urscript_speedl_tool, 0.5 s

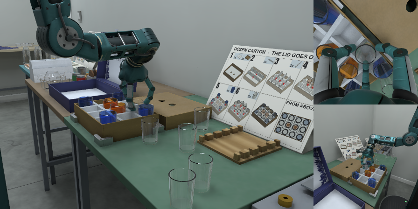R -72 282 986, 4 97 22, 74 12 -67, 55, tips 0 -36 152, 31 18 152, -31 18 152. Base. Camera 363, 0 28 96, 100 0 0

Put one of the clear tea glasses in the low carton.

speedl(in_tool([0.002, -0.001, -0.013, 0.00, 0.00, 0.00]), a=5)
rq_move(158)
set_thumb([0.000, 0.000, 0.000])
set_index([0.000, 0.000, 0.000])
set_middle([-0.002, 0.001, 0.000])
set_base([0.000, 0.000, 0.000])
